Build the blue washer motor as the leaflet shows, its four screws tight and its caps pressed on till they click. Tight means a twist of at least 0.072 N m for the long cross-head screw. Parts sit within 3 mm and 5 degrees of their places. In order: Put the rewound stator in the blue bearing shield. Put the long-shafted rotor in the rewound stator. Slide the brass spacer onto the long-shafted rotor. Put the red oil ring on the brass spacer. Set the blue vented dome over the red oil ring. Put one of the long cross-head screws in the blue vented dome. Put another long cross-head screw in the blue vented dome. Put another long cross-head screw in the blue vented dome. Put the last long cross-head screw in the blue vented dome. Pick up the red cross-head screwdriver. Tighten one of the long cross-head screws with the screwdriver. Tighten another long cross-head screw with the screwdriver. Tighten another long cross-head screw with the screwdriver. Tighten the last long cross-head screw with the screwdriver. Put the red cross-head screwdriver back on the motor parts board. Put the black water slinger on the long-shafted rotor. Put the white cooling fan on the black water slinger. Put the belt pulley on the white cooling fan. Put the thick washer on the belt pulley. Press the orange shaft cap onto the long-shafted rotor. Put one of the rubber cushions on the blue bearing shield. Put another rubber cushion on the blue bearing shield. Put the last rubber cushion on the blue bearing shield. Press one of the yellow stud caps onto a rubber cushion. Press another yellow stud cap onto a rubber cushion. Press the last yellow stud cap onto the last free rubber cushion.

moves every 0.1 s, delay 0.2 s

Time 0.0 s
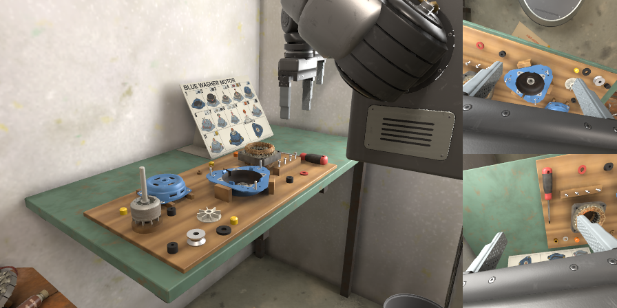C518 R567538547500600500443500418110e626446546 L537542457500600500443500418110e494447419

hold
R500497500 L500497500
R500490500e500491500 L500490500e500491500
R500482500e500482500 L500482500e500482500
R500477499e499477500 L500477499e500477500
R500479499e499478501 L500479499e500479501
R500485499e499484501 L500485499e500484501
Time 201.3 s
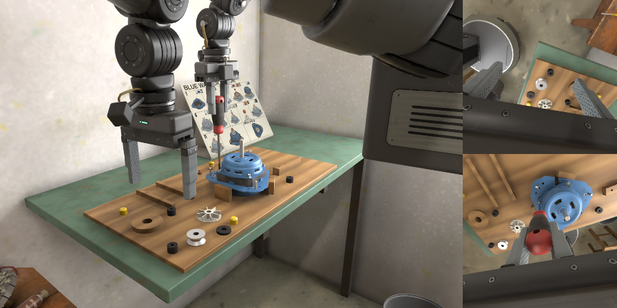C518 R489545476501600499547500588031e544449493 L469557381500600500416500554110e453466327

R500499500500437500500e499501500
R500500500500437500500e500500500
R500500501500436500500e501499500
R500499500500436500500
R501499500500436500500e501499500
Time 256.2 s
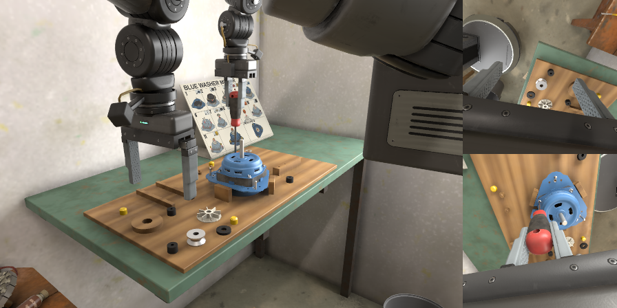C518 R500545496498600500559501419031e558459514 L469557381500600500416500554110e453466327

R500502501500561500500e499497498
R501502501500562500500e499500499
R500502500500561500500
R500502500500548500500
R500502501499526500500
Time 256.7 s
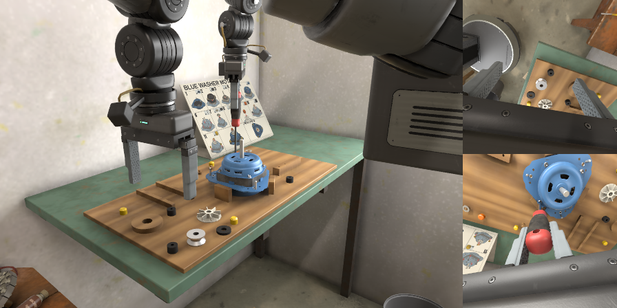C518 R500545496499600502459501409031e557459514 L469557381500600500416500554110e453467327

hold
hold
R500502499500500500500
hold
R500501500
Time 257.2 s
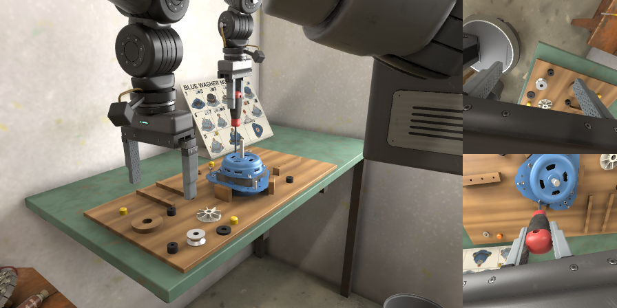C518 R500545496499600501447501415031e557460514 L469557381500600500416500554110e453466327

R500499500
R500496500499496500500
R500496500500475500500e502490497
R500498499500452500500e502488496
R501500499500439500500
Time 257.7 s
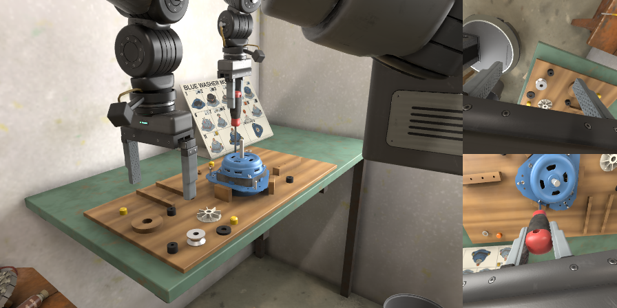C518 R500545496499600501467500405031e558459514 L469557381500600500416500554110e453466327

R501500499500437500500
R500500500500437500500e501488494
R500499500500437500500
R500499500500436500500
R500499499500436500500
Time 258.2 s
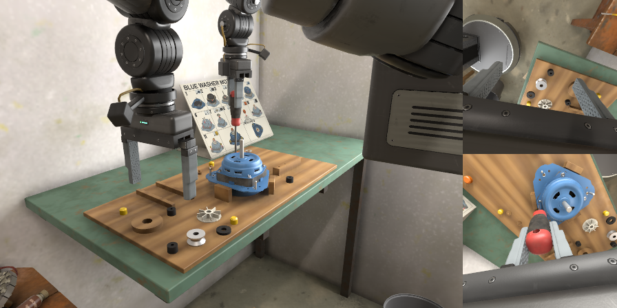C518 R500545496499600499570500429031e558453511 L469557381500600500416500554110e453466327

R500499500500437500500
R501500500500436500500e499497497
R501500500500436501500e499501500
R500500500500436501500e499503501
R500499501500436500500
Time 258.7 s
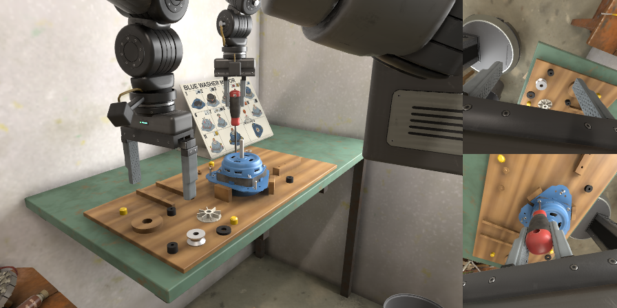C518 R501545496500600498595500532031e557451509 L469557381500600500416500554110e453466327

R500499500500436500500e498500498
R500499500500436500500
R501500500500436500500e499501500
R500500500500437500500
R500500500500437500500e499502501
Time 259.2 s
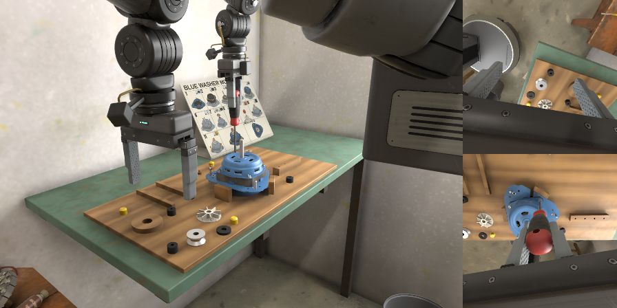C518 R501545496502600499513500599031e556450508 L469557381500600500416500554110e453466327

R500499500500436500500
R500499500500436500500e502501502
R501499500500436500500
R501500500500440500500e501502502
R500502500500461500500
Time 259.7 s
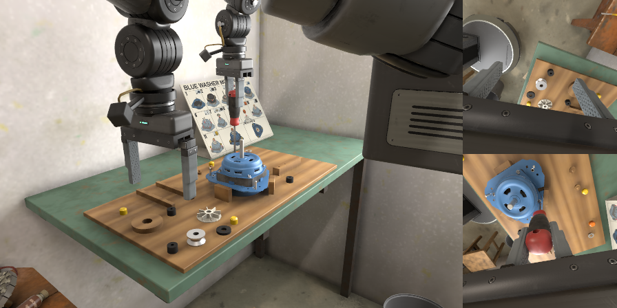C518 R501545496501600502416500555031e556450508 L469557381500600500416500554110e453466327

R500505500500488500500
R500504501500522500500
R500503500500548501500
R500502500500561500500
R500502501499565501500e501511507
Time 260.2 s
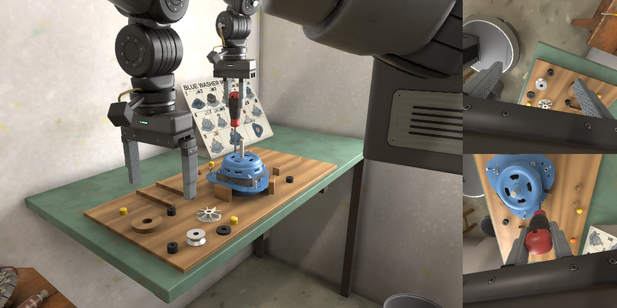C518 R501545496502600502421500561031e556453509 L469557381500600500416500554110e453466327

R500502501500565501500
R500502500500565501500
R500502500500565500500e501505504
R499502501500565500500
R499502500500564500500e502502503
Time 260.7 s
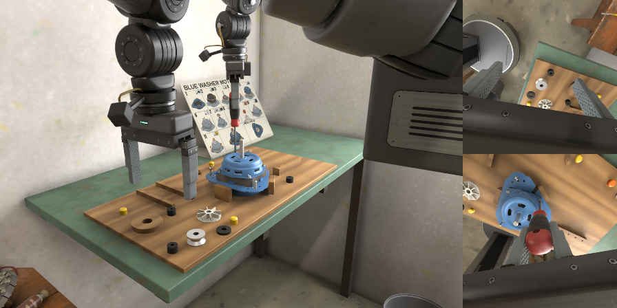C518 R501545496502600499532501595031e556458512 L469557381500600500416500554110e453466327

R500502500501564500500e502501502
R500502500501565500500
R500502501500565500500e502501502
R500502501500565500500
R500502501500565500500e502498501
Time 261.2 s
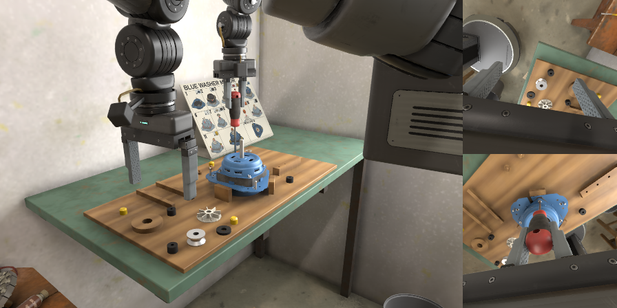C518 R500545496500600498597500524031e557459514 L469557381500600500416500554110e453466327

R500502500500565500500
R500502501500565500500e501499500
R500502501500565500500e500499499
R500502501500565500500e500500500
R500502500500564500500e499499499
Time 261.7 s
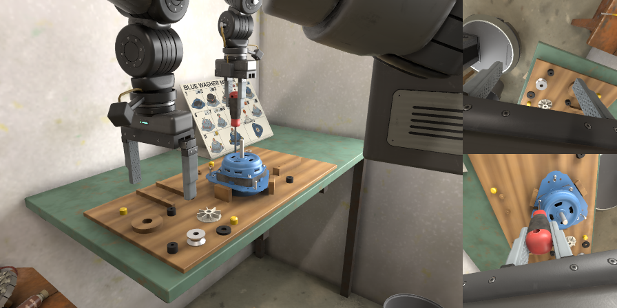C518 R500546496498600499554501416031e558458514 L469557381500600500416500554110e453467327

R500502500500564500500
R501502500500564500500e498501499
R501502501499560500500e498501499
R500502501499540500500
R500502500
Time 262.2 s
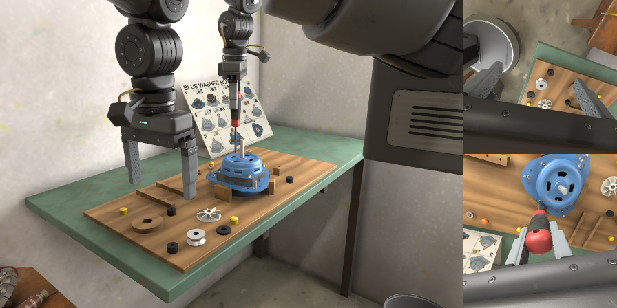C518 R500546496498600501453500412031e557458514 L469557381500600500416500554110e453466327

hold
hold
R500499500
R500497500500496500500
R500497500500476500500
R500498499500453500500e502491497
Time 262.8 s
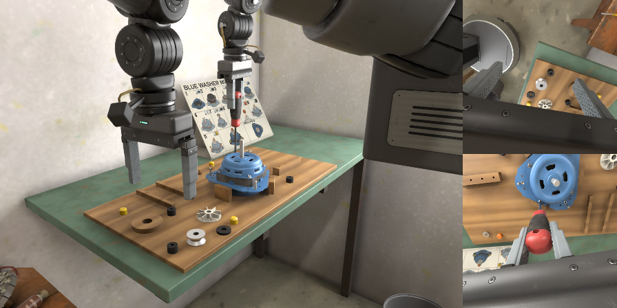C518 R500545496499600501449500414031e557458514 L469557381500600500416500554110e453466327

R501499499500439500500
R501499499500436500500e501487494
R500500500500436500500
R500499500500437500500
R500499500500437500500
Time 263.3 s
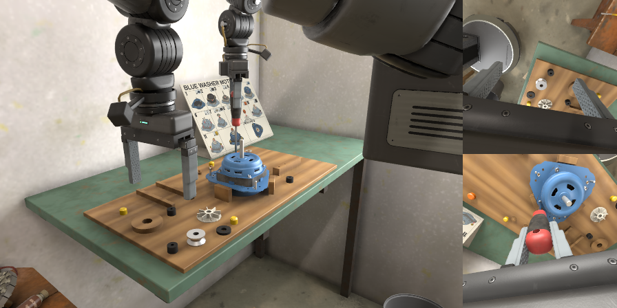C518 R500545496498600499553500415031e558453511 L469557381500600500416500554110e453466327

R500499500500436500500
R500500500500436500500e498496496
R500500500500437500500e499501499
R501500500500436500500e499502500
R501500500500436500500e498501499
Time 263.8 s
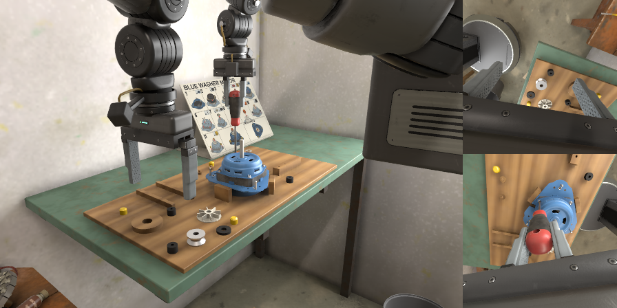C518 R500545496500600498600500498031e558451510 L469557381500600500416500554110e453466327

R500499500500436500500e498499498
R500499500500436500500e498499497
R500499500500436501500e499501499
R500500500500436501500
R501500500500436500500e499500499
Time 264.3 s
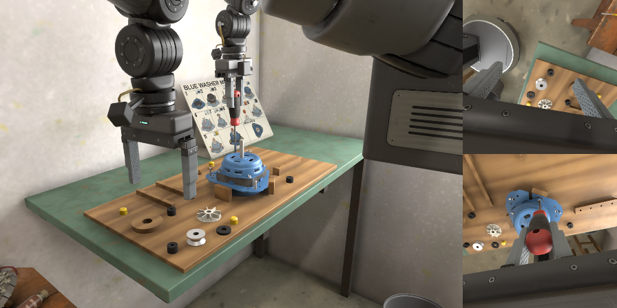C518 R500545496502600499545500589031e557451509 L469557381500600500416500554110e453467327

R501499500500436500500
R500499500500437500500e499502501
R500500500500436500500
R500500500500436500500e500501501
R500500500500440500500
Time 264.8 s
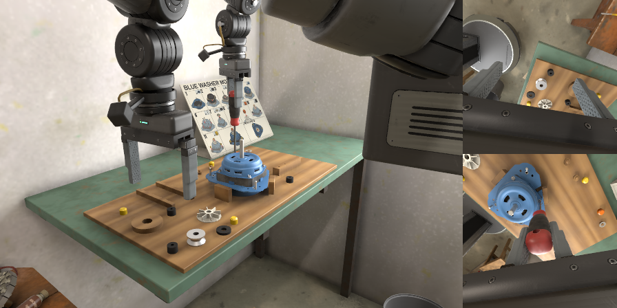C518 R501545496502600501431500572031e556451508 L469557381500600500416500554110e453466327

R500502500500461500500
R500504500500488500500
R500503500500521500500
R500503500500547500500
R500502500500561501500
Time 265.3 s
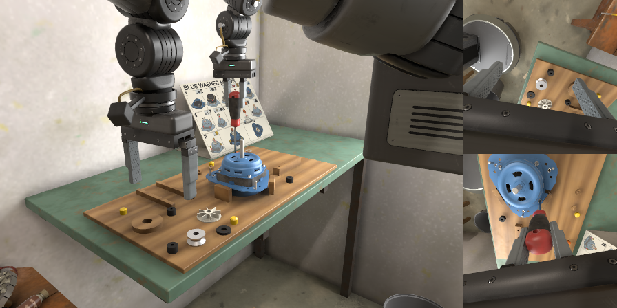C518 R501546496501600502411501545031e556451508 L469557381500600500416500554110e453466327

R500502500500565501500
R500502501500565501500e501510507
R500502501500565501500
R500502500500565500500
R499502500500564500500e502505504
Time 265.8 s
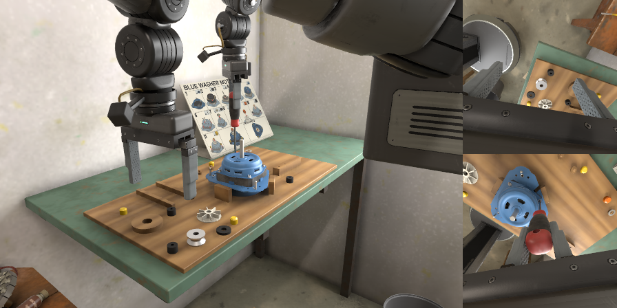C518 R501546496502600499509500600031e556456512 L469557381500600500416500554110e453466327

R500502501500565500500
R500502501500565500500e502500502
R500502501500565500500e502501502
R500502500500565500500e502501502
R500502500501565500500e501501501
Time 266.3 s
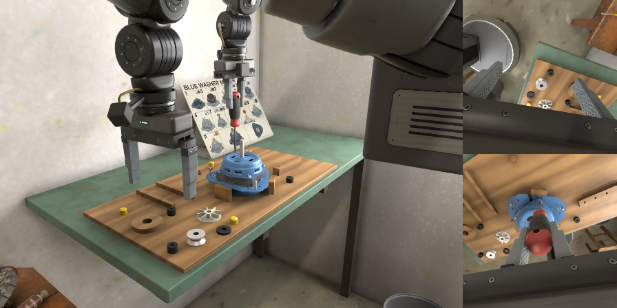C518 R501546496500600498594501535031e557458513 L469557381500600500416500554110e453466327

R500502500500564500500
R500502501500565500500e501500501
R500502501500565500500
R500502501500565500500e500498499
R500502501500564500500e499500499
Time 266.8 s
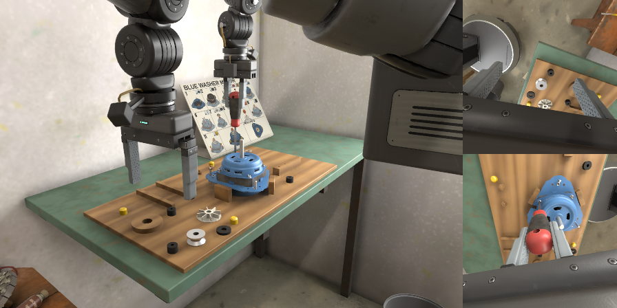C518 R500546496498600499572501430031e558459514 L469557381500600500416500554110e453466327

R500502501499564500500e499500499
R501502501500564500500e499500499
R501502500499564500500
R501502500499561500500
R500502500499540500500
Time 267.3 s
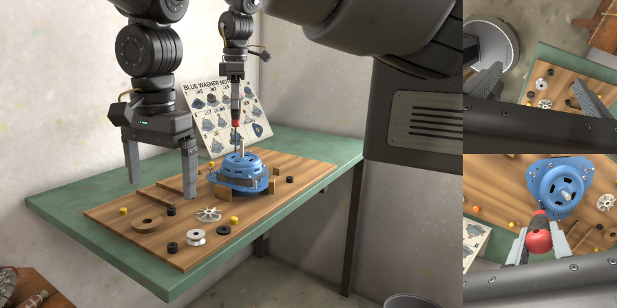C518 R500546496498600501480501402031e558459514 L469557381500600500416500554110e453466327

R500502500499516500500e499501500
hold
hold
hold
R500499500
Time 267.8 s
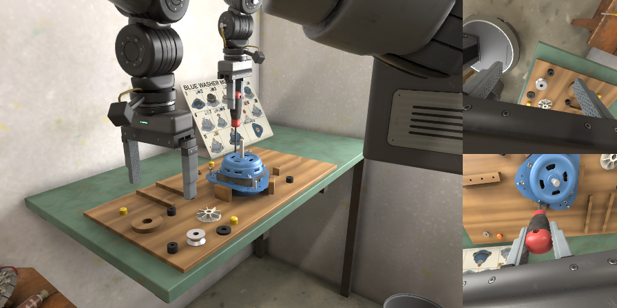C518 R500546496498600502447501415031e557460514 L469557381500600500416500554110e453466327

R500497500499496500500
R500497500500476500500
R500498499500453500500
R501499499500439500500e502489496
R500499500500436500500
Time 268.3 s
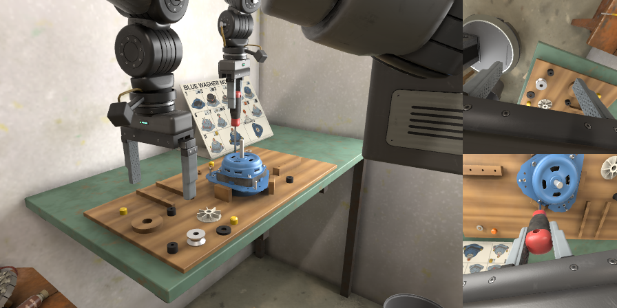C518 R500545496498600500487500401031e558458514 L469557381500600500416500554110e453466327

R500499500500436500500
R500500500500436500500e500489494
R500500500500436500500
R501499500501436500500
R501499499500437500500
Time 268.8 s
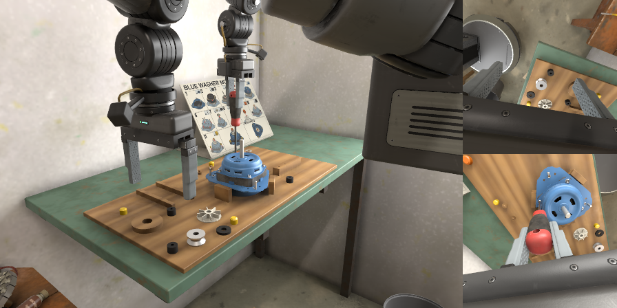C518 R500545496499600498578500437031e558453511 L469557381500600500416500554110e453466327

R501499500500437500500e499496496
R500500500500437500500e498503500
R500500500500436500500
R500500500500437500500e498500498
R500499500500437500500
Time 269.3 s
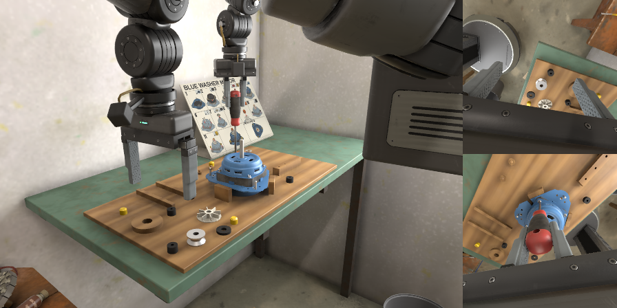C518 R501545496501600498585500552031e557451509 L469557381500600500416500554110e453466327

R500499500500436501500e499501500
R500499500500436501500
R501500501500436500500e499501500
R501500501500436500500e498502500
R500500500500436500500
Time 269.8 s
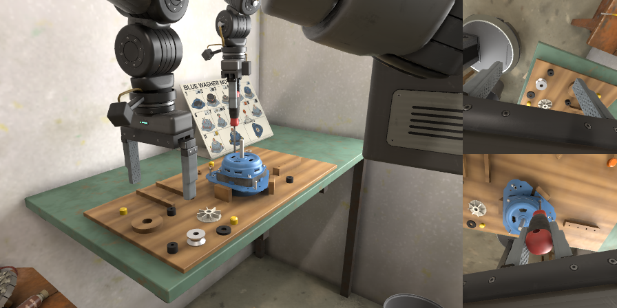C518 R501545496502600500490500600031e556451508 L469557381500600500416500554110e453466327

R500500500500436500500e499500499
R500499500500437500500
R500500500500440500500e500501500
R500502500500461500500
R501505499500487500500e499509505
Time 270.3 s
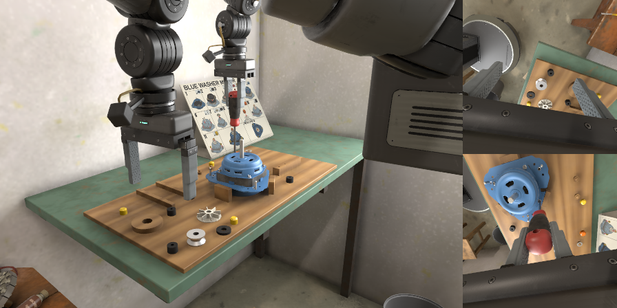C518 R501545496501600502408500540031e556450508 L469557381500600500416500554110e453466327

R500503500500522500500e499512507
R500502500500548500500
R500502500500562501500e500511507
R500502500500564501500
R500502501500565501500
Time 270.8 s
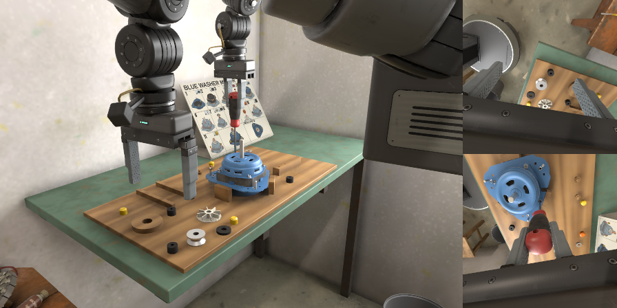C518 R501546496502600501445500584031e556455510 L469557381500600500416500554110e453466327

R500502501500565501500e501509506
R500502501500565500500e502503503
R500502501500565500500e502503503
R500502501500566500500e502501502
R500502501500565500500
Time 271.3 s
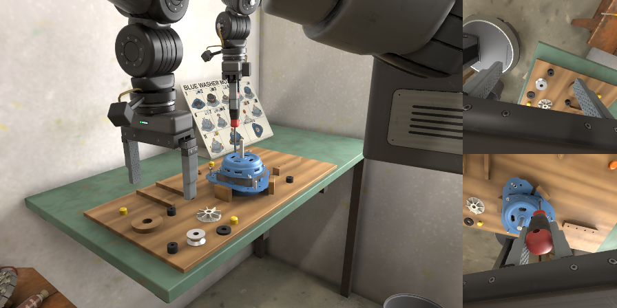C518 R501546496502600498552501586031e556458513 L469557381500600500416500554110e453466327

R500502500501565500500e502500502
R500502500500565500500e501500501
R500502501500565500500
R500502501500564500500e501502502
R500502501500565500500
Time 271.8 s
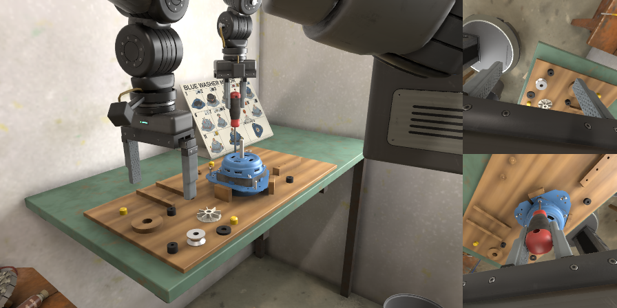C518 R500546496499600498600501491031e558459514 L469557381500600500416500554110e453466327

R500502501500565500500e500499499
R500502501500565500500e500500500
R500502501500565499500e499498498
R500502500500565500500e499500499
R501502500500564500500e500501500
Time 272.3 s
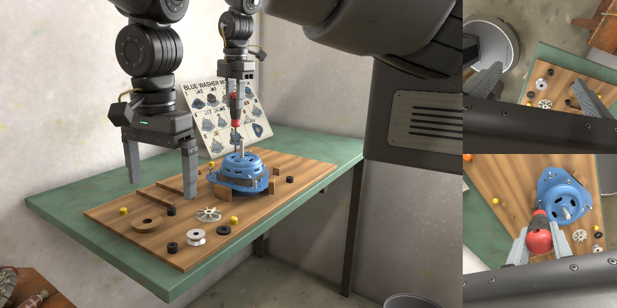C518 R500546496498600500544501410031e558459514 L469557381500600500416500554110e453466327

R501502500500565500500e499500499
R500502501499560500500
R500502501499539500500
R500502500499516500500
hold
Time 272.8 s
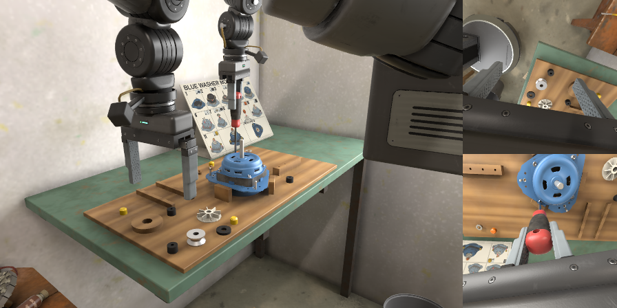C518 R500546496499600502450501414031e557459514 L469557381500600500416500554110e453466327

hold
R500499500
R500497500499496500500
R500497500500475500500e502492498
R500498499500452500500
R501499499500440500500e502487495
